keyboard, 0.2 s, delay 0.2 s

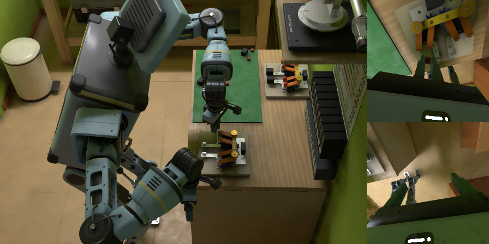R -45 1342 803, 0 100 0, -5 0 -100, 110. L 50 1460 1197, 0 100 0, -56 0 -83, 14. Base. Camera 1563, -4 76 64, 100 5 0

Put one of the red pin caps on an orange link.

L> d4 r3 s44 e5 x14
